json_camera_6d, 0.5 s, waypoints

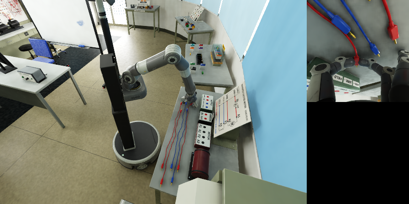R 385 19 1467, 26 51 82, -54 -63 56, 7, tips 0 -19 156, 30 116 164, 0 11 159, -30 115 165. Base. Camera 1062, -3 -71 -70
{"arm": {"position": [0.385, 0.019, 1.467], "rotation": [-0.800, 0.590, -0.109, -0.540, -0.629, 0.560], "gripper": 0.007, "thumb": [0.000, -0.019, 0.156], "index": [0.030, 0.116, 0.164], "middle": [0.000, 0.011, 0.159], "ring": [-0.030, 0.115, 0.165]}, "base": [0.000, 0.000, 0.000]}

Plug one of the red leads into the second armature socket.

{"arm": {"position": [0.385, 0.005, 1.454], "rotation": [-0.800, 0.589, -0.109, -0.540, -0.630, 0.559], "gripper": 0.000, "thumb": [0.000, -0.014, 0.155], "index": [0.030, 0.100, 0.174], "middle": [0.000, 0.002, 0.154], "ring": [-0.030, 0.101, 0.174]}, "base": [0.000, 0.000, -0.001]}
